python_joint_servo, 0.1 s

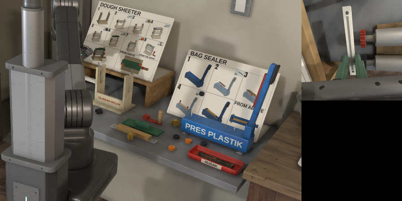R joints -32 62 52 -11 57 142, 712 287 85, 21 -6 -98, -94 25 -22, 13. Torso joints 461. Base. Camera -1113 -568 866, 88 24 -40, 30 -95 10
arm.servo_j([-0.555, 1.083, 0.911, -0.191, 0.999, 2.475])
arm.gripper.move(0.013)
torso.move(0.461)
base.move(0.000, 0.000, 0.000)

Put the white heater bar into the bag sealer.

arm.servo_j([-0.571, 1.054, 0.961, -0.197, 0.981, 2.497])
arm.gripper.move(0.000)
